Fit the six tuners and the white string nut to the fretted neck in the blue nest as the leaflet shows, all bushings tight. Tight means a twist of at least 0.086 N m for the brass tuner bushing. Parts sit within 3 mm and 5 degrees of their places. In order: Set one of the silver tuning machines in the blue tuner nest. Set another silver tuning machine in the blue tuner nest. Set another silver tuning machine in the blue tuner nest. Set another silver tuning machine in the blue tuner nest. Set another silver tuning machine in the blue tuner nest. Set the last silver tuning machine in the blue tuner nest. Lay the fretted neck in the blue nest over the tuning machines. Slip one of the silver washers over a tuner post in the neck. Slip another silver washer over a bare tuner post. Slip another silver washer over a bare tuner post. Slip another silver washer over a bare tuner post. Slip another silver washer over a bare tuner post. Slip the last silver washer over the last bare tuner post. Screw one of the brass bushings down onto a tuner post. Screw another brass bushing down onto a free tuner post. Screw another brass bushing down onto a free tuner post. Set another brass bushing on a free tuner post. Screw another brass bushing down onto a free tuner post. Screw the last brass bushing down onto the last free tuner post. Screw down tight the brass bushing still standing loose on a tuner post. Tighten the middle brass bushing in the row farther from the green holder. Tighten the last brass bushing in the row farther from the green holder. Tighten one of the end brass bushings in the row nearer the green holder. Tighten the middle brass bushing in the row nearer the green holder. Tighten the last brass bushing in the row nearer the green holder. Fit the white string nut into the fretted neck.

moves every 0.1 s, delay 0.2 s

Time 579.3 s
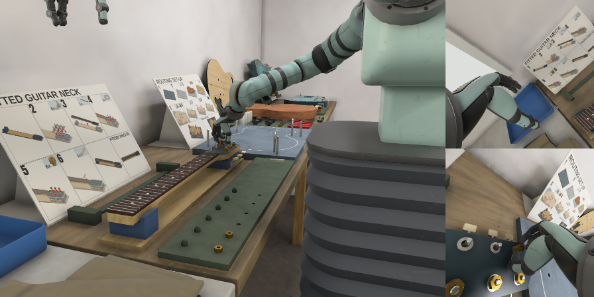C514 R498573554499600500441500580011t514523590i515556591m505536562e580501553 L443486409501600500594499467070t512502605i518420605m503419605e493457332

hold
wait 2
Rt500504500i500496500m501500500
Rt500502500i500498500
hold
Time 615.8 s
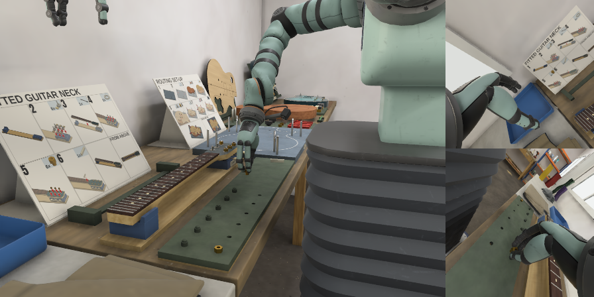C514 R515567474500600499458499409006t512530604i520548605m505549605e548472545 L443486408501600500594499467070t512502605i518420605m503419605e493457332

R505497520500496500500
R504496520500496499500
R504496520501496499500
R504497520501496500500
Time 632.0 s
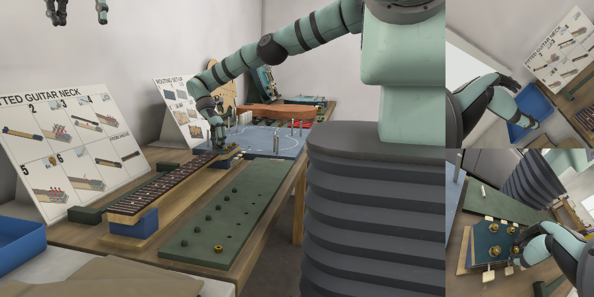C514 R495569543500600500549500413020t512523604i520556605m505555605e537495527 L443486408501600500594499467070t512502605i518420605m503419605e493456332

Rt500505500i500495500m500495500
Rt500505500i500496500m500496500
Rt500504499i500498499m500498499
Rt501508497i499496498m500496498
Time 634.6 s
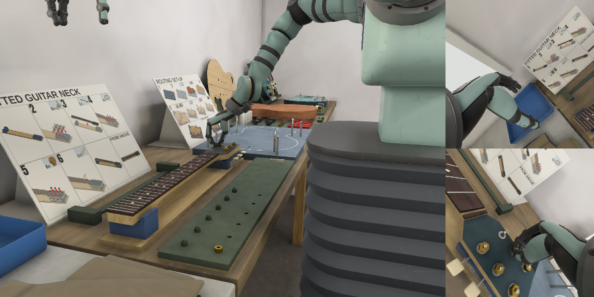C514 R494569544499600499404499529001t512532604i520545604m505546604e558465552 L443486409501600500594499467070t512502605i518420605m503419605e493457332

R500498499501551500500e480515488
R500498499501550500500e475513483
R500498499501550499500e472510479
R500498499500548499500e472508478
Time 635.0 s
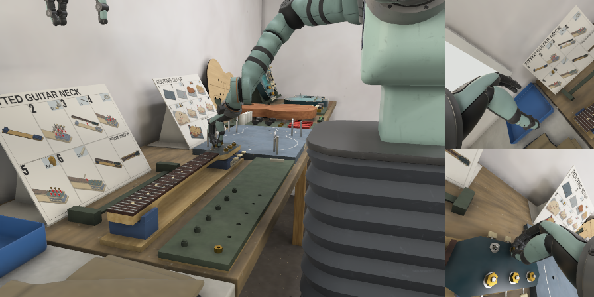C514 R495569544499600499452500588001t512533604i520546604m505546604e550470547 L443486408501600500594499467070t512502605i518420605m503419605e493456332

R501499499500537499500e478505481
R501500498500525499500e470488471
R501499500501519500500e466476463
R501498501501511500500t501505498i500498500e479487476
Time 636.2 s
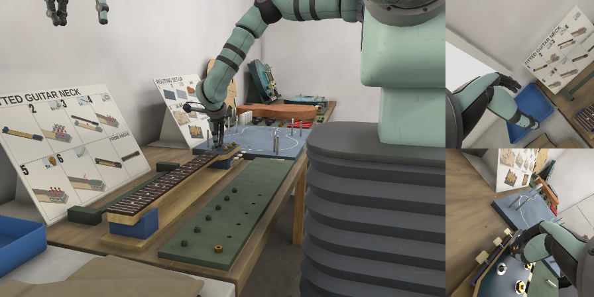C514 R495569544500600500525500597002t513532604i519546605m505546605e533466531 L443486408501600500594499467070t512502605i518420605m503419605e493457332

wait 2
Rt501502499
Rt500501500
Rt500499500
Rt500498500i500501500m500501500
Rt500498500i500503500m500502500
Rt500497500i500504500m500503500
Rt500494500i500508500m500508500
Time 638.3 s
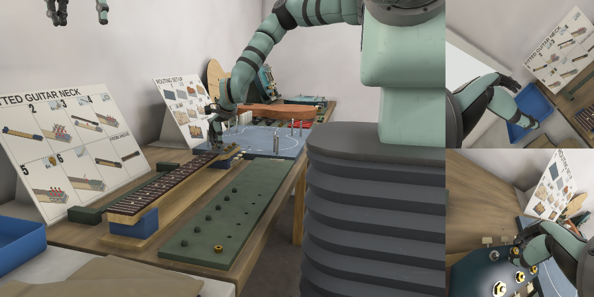C514 R494569544500600500445499583021t513523604i520556605m505557606e553468549 L443486409501600500594499467070t512502605i518420605m503419605e493457332

R501498500500449501500e519495510
R502499500499449500500
R502499500499450500500
R502498500499450501500
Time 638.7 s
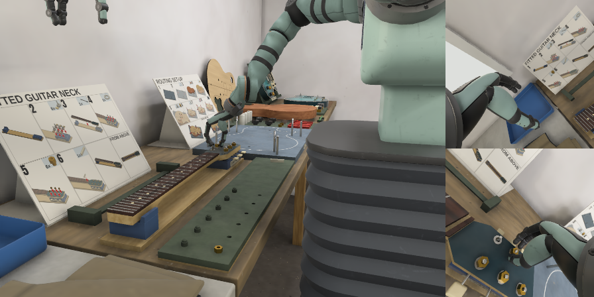C514 R494569543500600500402500521021t513523604i520556605m505557606e561466553 L443487408501600500594499467070t512502605i518420605m503419605e493457332

R502499500499449500500
R502499501500449500500e494520497
R502499500500450500500
R502499500500450500500
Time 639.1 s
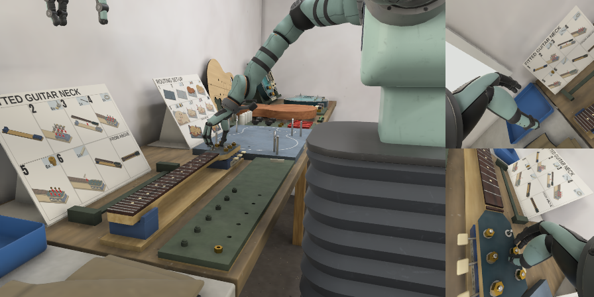C514 R494569543500600500416500446021t513523604i520556605m505557606e562471554 L443486409501600500594499467070t512502605i518420605m503419605e493457332

R501498500500449500500
R501498499500450499500
R501498499500450499500
R501498499500452499500
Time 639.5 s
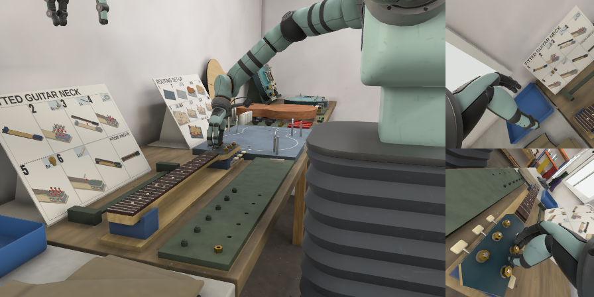C514 R495569543499600500477500403021t513523604i520556605m505556606e550481546 L443486409501600500594499467070t512502605i518420605m503419605e493457332

R501499498501460499500
R500498496501471500500e478532460
R501497496500485500500i500501501m500499500e489522474
R503498497500495500500t500505500i500497500m500494499e496509489
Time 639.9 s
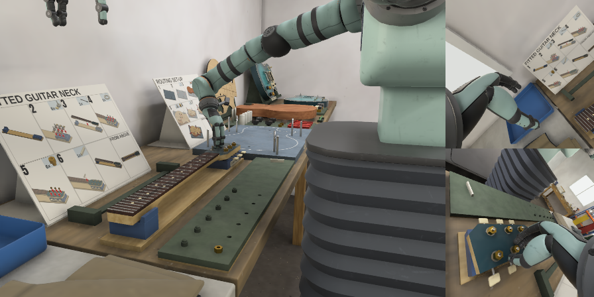C514 R495569544500600500545500411021t513523604i520556605m505556606e537494529 L443486408501600500594499467070t512502605i518420605m503419605e493457332

Ri500496500m500494500
Ri500495500m500495500
Rt500504500i500495500m500496500
Rt500504500i500495500m500497500
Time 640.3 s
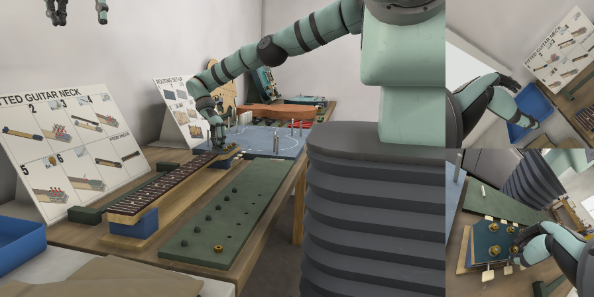C514 R495569543500600500549500413013t513526604i520553605m505551605e536496526 L443486408501600500594499467070t512502605i518420605m503419605e493456332

Rt500501500i499499500m500499500
Rt500505498i499499499m500498499
Rt501508497i499497498m500497498
hold
Rt501505499m500497499
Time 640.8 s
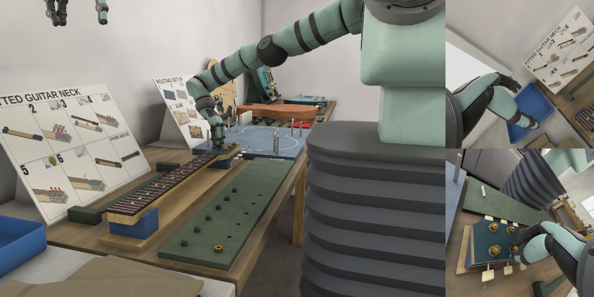C514 R495569543500600500549500413008t513529604i520550605m505548605e536496526 L443486408501600500594499467070t512502605i518420605m503419605e493456332

hold
hold
hold
hold
hold
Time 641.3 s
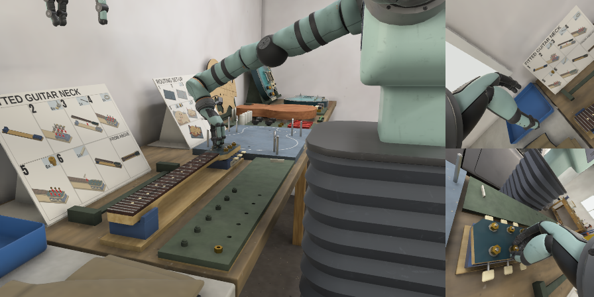C514 R495569543500600500549500413007t513529604i520550605m505547605e536496526 L443486408501600500594499467070t512502605i518420605m503419605e493456332

R503498499e501497503
R504498499
hold
Rt501505498i499498500
Rt500503499
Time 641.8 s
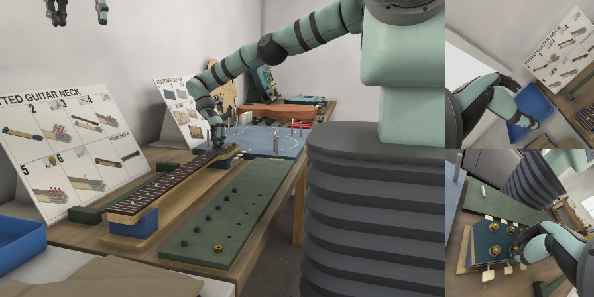C514 R495569543500600500549500413004t513531604i520548604m505547605e537494528 L443486408501600500594499467070t512502605i518420605m503419605e493457332

Rt500504499
R503498499500504500500
R503498499500514500500t501504499i500498500m500498499
R503498500500526500500
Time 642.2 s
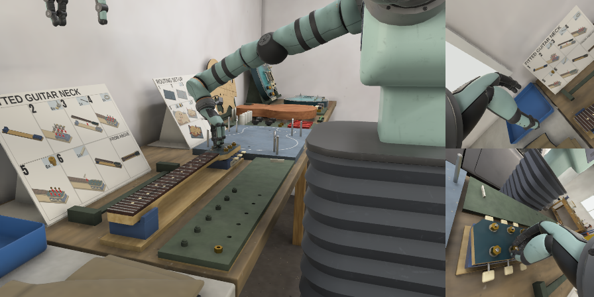C514 R495569543500600500547500412004t512531604i519548605m505547605e537493529 L443486408501600500594499467070t512502605i518420605m503419605e493457332

R503497500500539500500t501505498
R503498500500547500500t501506498i500498499m500497499
R503498500499550501500t502507498i500497499
R503497499499551501500
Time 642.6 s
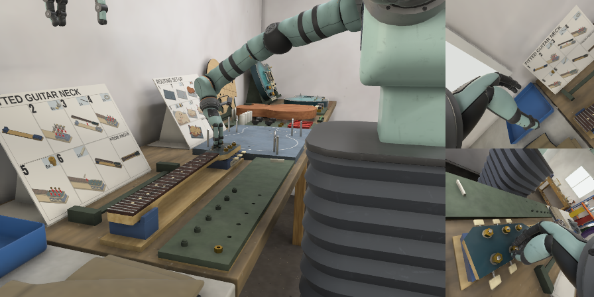C514 R495569543501600500504500400002t511532603i520547605m505546604e548482544 L443487408501600500594499467070t512502605i518420605m503419605e493457332

R503497499500551501500e532479521
R502498498499551501500
R502498498499550500500
R501498498499550500500t503505499m500497499
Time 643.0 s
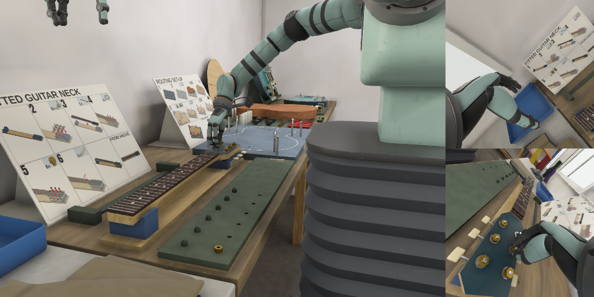C514 R495569543500600500432500426000t511534603i520546605m505546604e563473554 L443486409501600500594499467070t512502605i518420605m503419605e493457332

R501498498500551501500
R501498498500551500500t503504499
R501498498500550500500t503502499i499499500m500499500e484494492
R501498498501550500500t503501500i499500500m500501501e486504493
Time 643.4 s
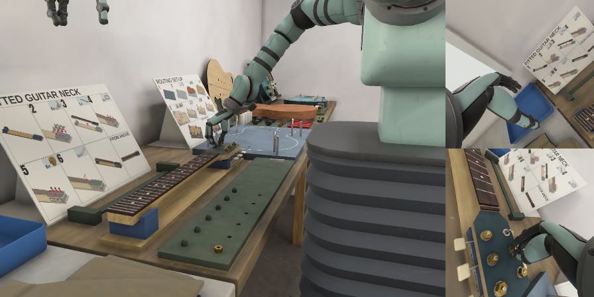C514 R495569544499600499400499495000t510534603i520546605m505544604e561465553 L443486409501600500594499467070t512502605i518420605m503419605e493457332

R501499498501550499500t504500500m500502501e483507491
R501499499500550499500e481513490
R500498498500551500500t503500500e479515487
R500499498501551499500e474513482
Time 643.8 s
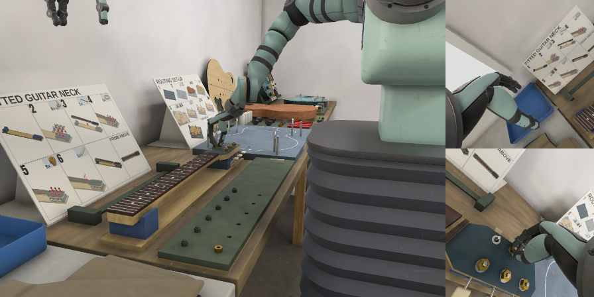C514 R495569544499600499425500566002t511532604i519547605m505545605e555468550 L443486409501600500594499467070t512502605i518420605m503419605e493457332

R500498498501550499500t503504499e470509478
R500499498501546499500t503506498i500498499m500499499e473509479
R500498498501534499500e478504481
R501500497500523499500t503507498i500497499e470485470
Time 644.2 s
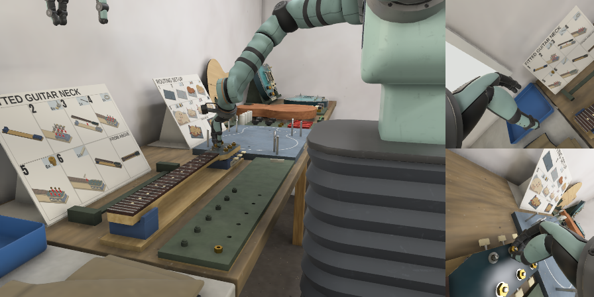C514 R495569544499600500491500600004t511531604i519548605m505546605e544472542 L443487409501600500594499467070t512502605i518420605m503419605e493457332

R500499499500517500500t503508498i499495499m500498499e467476464
R499497501501510501500i499495499e480487477
Rm500498500e493498492
Rt502505499
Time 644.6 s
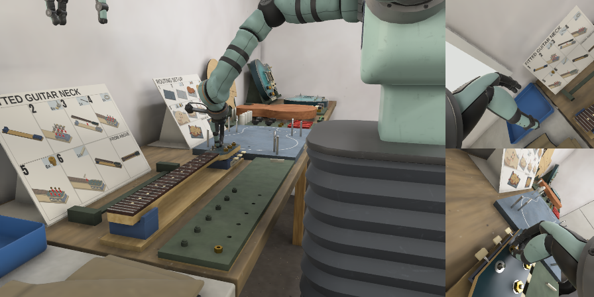C514 R495569544499600500524500597000t512534603i520547605m505544604e534466531 L443486408501600500594499467070t512502605i518420605m503419605e493457332

Rt502503499i499497499
Rt502500500i499498499m500501500
R500498501t501501500i500499500m500501500
Rt500501500i501500500
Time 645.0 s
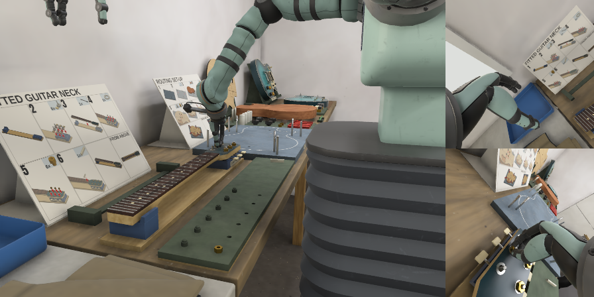C514 R496569544499600500526500597000t511534604i520547605m505543604e534466531 L443486408501600500594499467070t512502605i518420605m503419605e493457332

Rt500501500i500501500
Rt500499500i500502500m500502501
Ri500502500m500503500
Rt501497500i500503500m500504500
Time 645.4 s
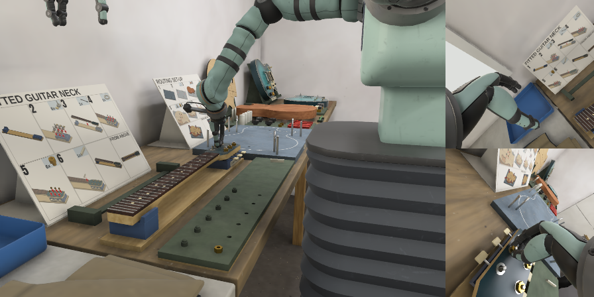C514 R495569544499600500526500597001t511533604i520548605m505544604e534466531 L443486408501600500594499467070t512502605i518420605m503419605e493457332

Rt501493500i500506500m500510501
Rt502490500i500506500m500513501
Rt501492500i500505500m500513501
Rt501496500m500505500
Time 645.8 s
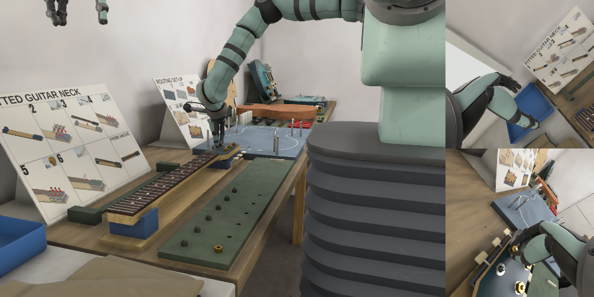C514 R495569544499600500526500597014t512527604i520553605m505553605e534466531 L443486408501600500594499467070t512502605i518420605m503419605e493457332

R502499500500497500500m500500501
R502499500500487500500e510504512
R502499500500474500500e521509525
R502500501499462500500e533514534
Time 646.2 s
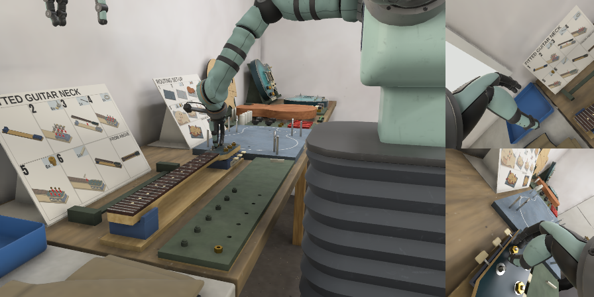C514 R495569544499600501517500599021t512522604i520556605m505557605e535466533 L443486408501600500594499467070t512502605i518420605m503419605e493456332

R501500501499454500500e538511534
R501498501500451501500e533501526
R502499500500449502500e530496521
R501499499499449501500e528494518
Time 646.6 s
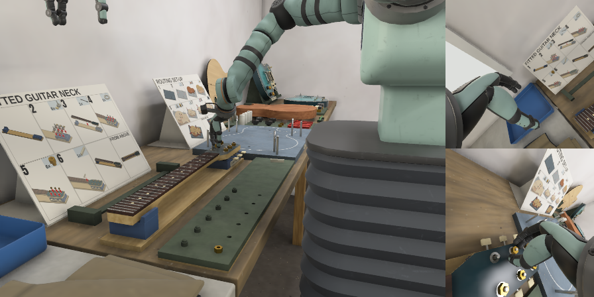C514 R495569544500600500453500588021t512522604i520556605m505556606e550469546 L443486409501600500594499467070t512502605i518420605m503419605e493456332

R501498499499449501500e524495514
R501499500500450501500e521496511
R501498500500450501500e515498507
R502499500499449500500
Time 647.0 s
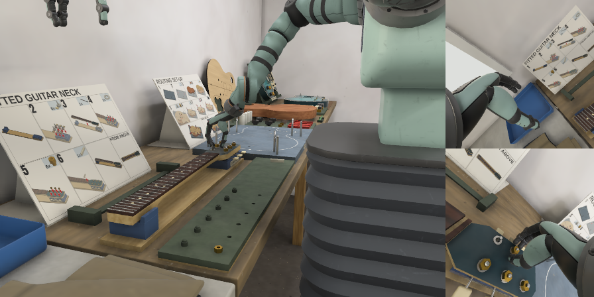C514 R494569543499600500405499531021t512522604i520556605m505556606e560466553 L443486408501600500594499467070t512502605i518420605m503419605e493457332

R503498500499449500500
R503499500499450500500
R502499501500450500500
R501499500500449500500
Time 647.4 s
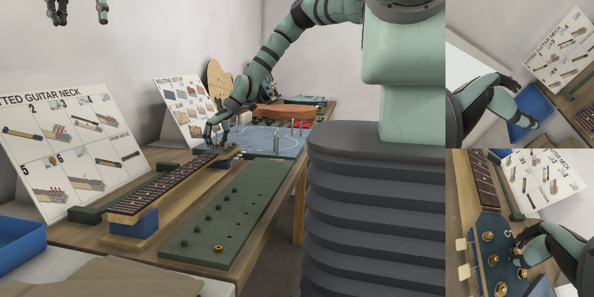C514 R495569543499600500410499455021t512522604i520556605m505556606e564469554 L443486409501600500594499467070t512502605i518420605m503419605e493456332

R501499500500449499500
R501498500500450499500
R501498499500450500500
R501499498500450500500
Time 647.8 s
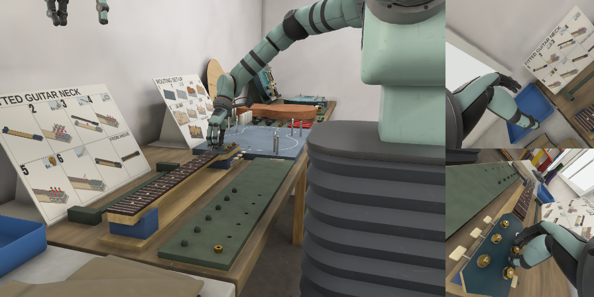C514 R495569543500600500468500405021t512522604i520556605m505556606e554478549 L443486409501600500594499467070t512502605i518420605m503419605e493456332

R501499498500452499500
R501498498500460499500
R501498498501471499500
R502498497501485499500
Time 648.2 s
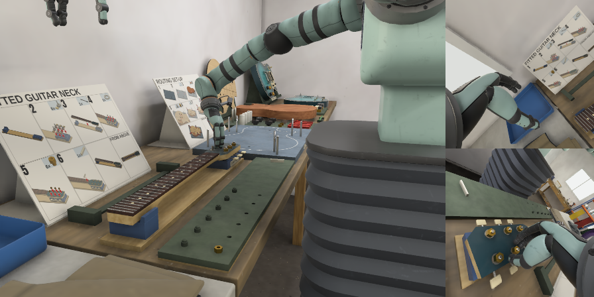C514 R495569544500600499537499407021t512522604i520556605m505556606e539490533 L443486409501600500594499467070t512502605i518420605m503419605e493456332

R502498497e496505493
R503498499500499500500e499500499
Rt500502501i500497500m500496500
Rt500504501i500495500m500494500
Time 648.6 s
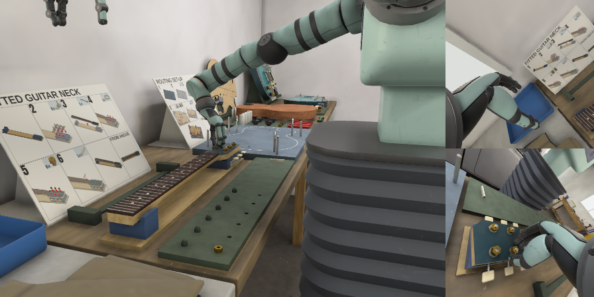C514 R495569543500600500549499413021t512522604i520556605m505556606e536494528 L443487408501600500594499467070t512502605i518420605m503419605e493457332

hold
Rt500505500i500495500m500494500
Rt500504500i500497500m500498500
Rt500506498m500497498
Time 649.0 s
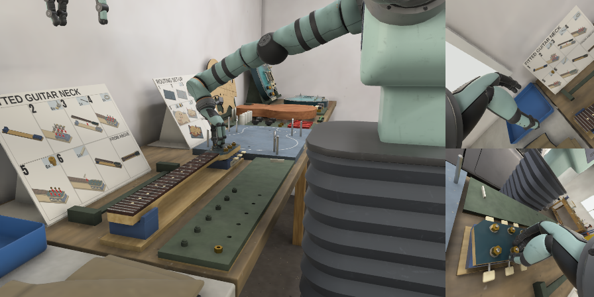C514 R495569543500600500549500413012t513526605i520551605m505550606e536494528 L443486408501600500594499467070t512502605i518420605m503419605e493457332

Rt501510497i499496499m500495498
Rt501510497i499495499m500494498
Ri499495498
hold
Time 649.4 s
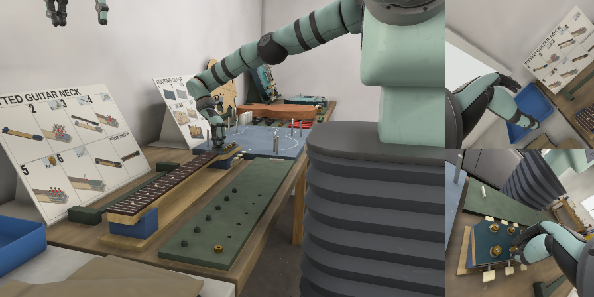C514 R495569543500600500549499413005t513530604i520548605m505548605e537494528 L443486408501600500594499467070t512502605i518420605m503419605e493457332

hold
R502498499500512500500i499497499
R502498499500525500500
R503498499500537500500i499498500
R503498499500546501500t501507498
R502497499500550501500
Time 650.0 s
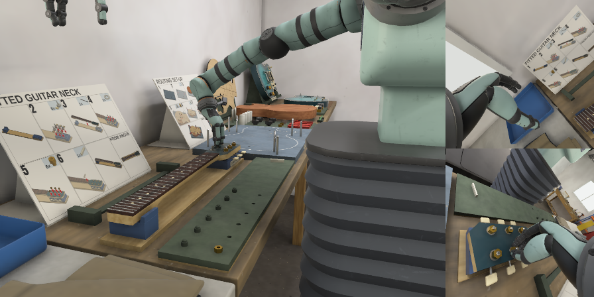C514 R495569543501600500525500403001t513533604i519546604m505546605e543485539 L443486408501600500594499467070t512502605i518420605m503419605e493457332

R502497499499551501500i500497499
R501497498499551501500t500504498
R501497498499551501500t501502500i500499500m500499500
R501497498499550501500t501501500
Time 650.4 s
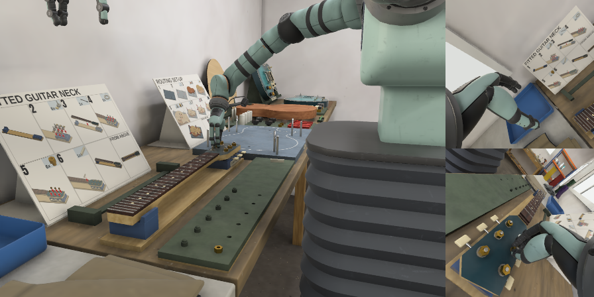C514 R495569543500600500451500413000t513534603i520546605m505545604e559475552 L443486409501600500594499467070t512502605i518420605m503419605e493457332

R500497498499550500500i500501500m500500501
R500498498499551500500t501501500
R500498498500551501500t502501500i500501500
R501498499500550500500t502501500e484492492
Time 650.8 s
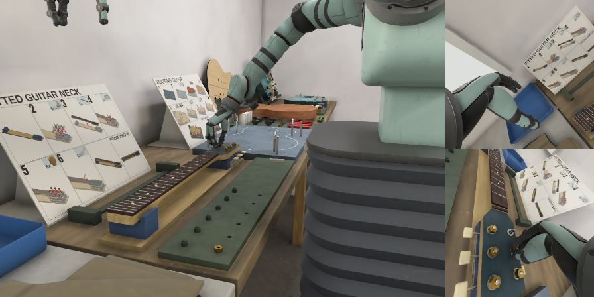C514 R495569543500600499404500471001t512532604i520546605m505545605e563467554 L443486409501600500594499467070t512502605i518420605m503419605e493457332

R501499499500550500500m500500499e488503494
R501499498501551500500t502501499m500501499e486509493
R502499498501551499500m500501500e478510488
R501499498500550499500e472508483
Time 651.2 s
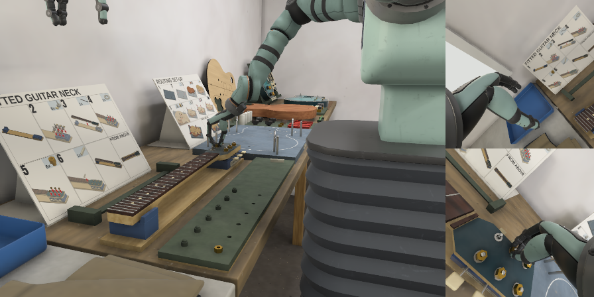C514 R494569544498600499412499547004t512530605i520547605m505545605e557466551 L443486409501600500594499467070t512502605i518420605m503419605e493456332

R500498498500550499500t502503500m500499500e470508480
R500498498501550499500t502507498i500497499m500497499e470509478
R500499498501549499500t503509498i499496499e472509477
R500499498500539499500t503507498i499497499e475504477
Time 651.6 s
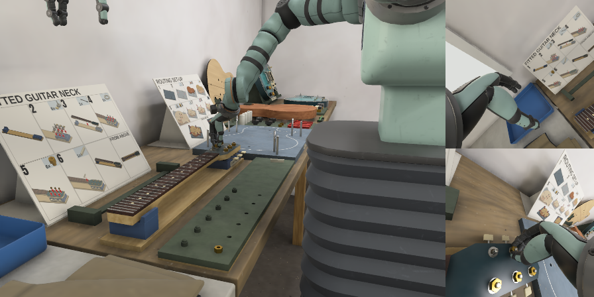C514 R495569544499600499469500595005t512530604i520548605m505546605e546470544 L443486409501600500594499467070t512502605i518420605m503419605e493457332

R501500498500528499500t503505498m500499499e467487466
R500498500501518500500t503503499e470481466
Rt501501500i500498500m500502501e486493483
Rt500502500i500498500m500500501
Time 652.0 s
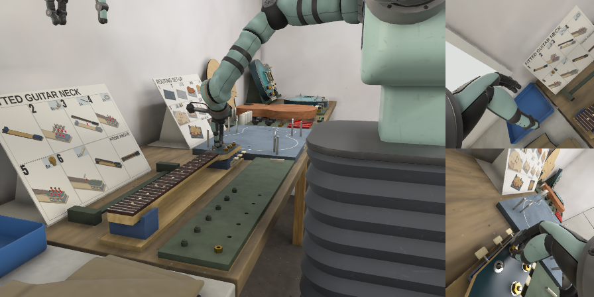C514 R496569544499600500522501598001t512533604i520548605m505544604e534466532 L443486408501600500594499467070t512502605i518420605m503419605e493457332

Rt500505499i500497499m500499500
R500499501500500500500t500503499i500498499
Ri500498499
Rt501501500i500499500
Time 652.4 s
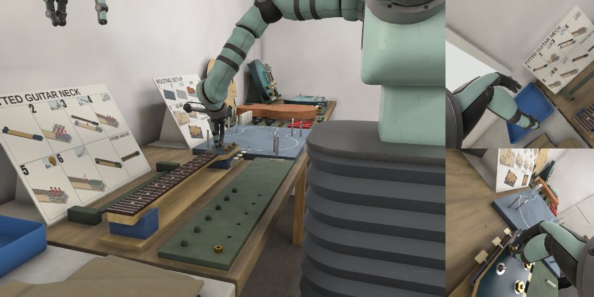C514 R495569544500600500525500597000t512533604i520547605m505544604e534466531 L443486408501600500594499467070t512502605i518420605m503419605e493456332

Rt501500500i500501500m500501500
Rt500499500i500502500m500502500
Rt500498500i500503500m500503500
Rt500497500i500503500m500503500
Rt500496500i500504500m500505501
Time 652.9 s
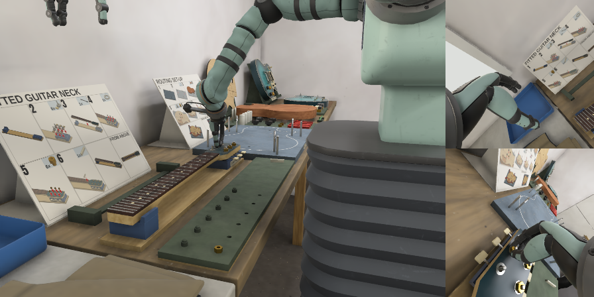C514 R495569544500600500525500597002t512532604i520548605m505544604e533466531 L443486408501600500594499467070t512502605i518420605m503419605e493456332

Rt501493500i500507500m500512501
Rm501514501
Rt501495500i500504500m501512501
Rm500503501
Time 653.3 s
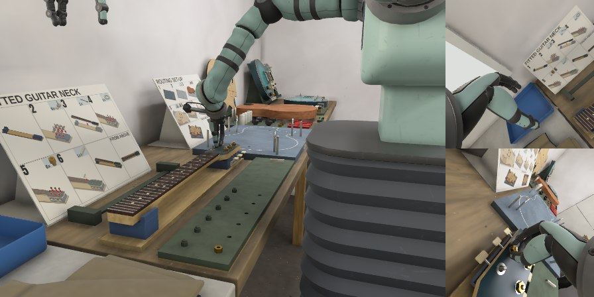C514 R495569544500600500525500597014t512527604i520554605m505552604e533466531 L443486408501600500594499467070t512502605i518420605m503419605e493456332

R502499500500492500500m500500501e506503508
R502499500500480500500e516507520
R502499500500467500500e529511531
R501499502499456501500e537511535
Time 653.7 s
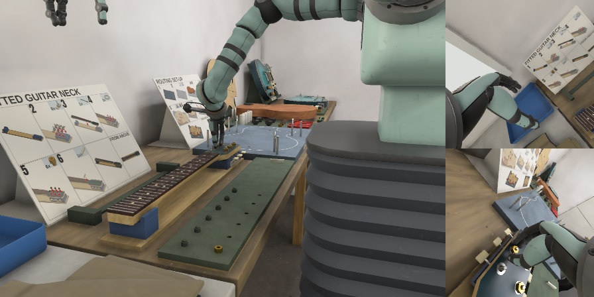C514 R495569544500600500516500599021t513523604i520556605m505557605e537467535 L443487408501600500594499467070t512502605i518420605m503419605e493457332

R501498502499451501500
R502499500500449501500m500499500
R501499499500449501500
R501499499499450501500e525494515
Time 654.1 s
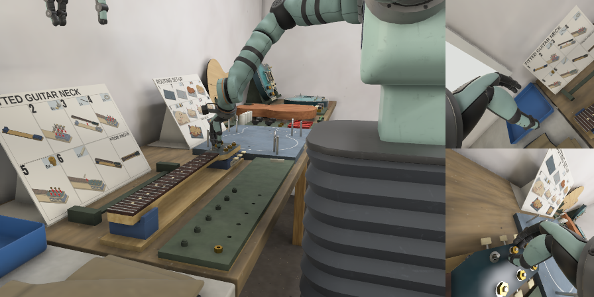C514 R495569544500600500451500587021t513523604i520556605m505557605e551468548 L443486409501600500594499467070t512502605i518420605m503419605e493456332

R501499500499450501500e520493511
R501498500499449501500
R502498500499449500500
R502497500500449500500
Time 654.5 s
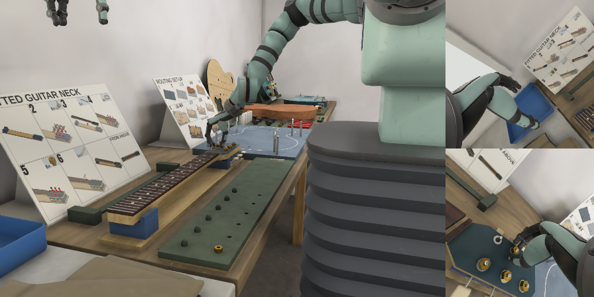C514 R494569543500600500404500529021t513523604i520556605m505556605e561466553 L443487408501600500594499467070t512502605i518420605m503419605e493457332

R502498500500450501500
R502499500499450500500
R502499500499449499500e489523494
R501499500500449500500
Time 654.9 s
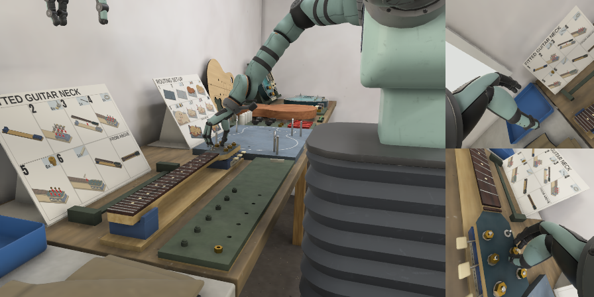C514 R495569543499600500411499454021t513523604i520556605m505556605e563470554 L443486409501600500594499467070t512502605i518420605m503419605e493457332

R501499500500450500500
R501499499500450500500
R500498498500450500500
R501499498500450499500
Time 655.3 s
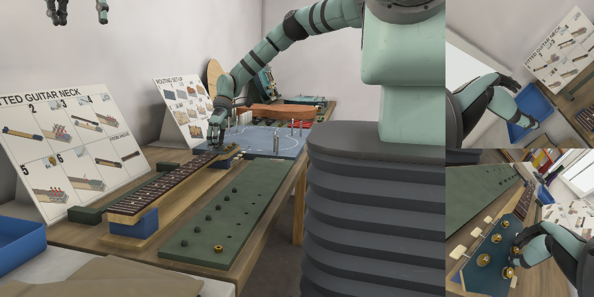C514 R495569543500600500470500405021t513523604i520556605m505556605e552480547 L443486409501600500594499467070t512502605i518420605m503419605e493456332

R501499498501457499500
R500498498501466499500
R501497498500479500500
R501497497500492500500
